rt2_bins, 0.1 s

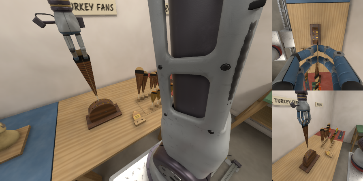R 749 154 444, 2 0 -100, 100 -1 2, 0, tips 18 -5 145, 18 6 145, -18 5 145, -18 -6 145. Base. Camera 276 147 590, 65 -38 -65, -51 -86 0

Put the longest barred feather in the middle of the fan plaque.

0 128 128 128 128 128 128 255 128 128 128 128 128 128 128 128 128 128 128 128 128 128 128
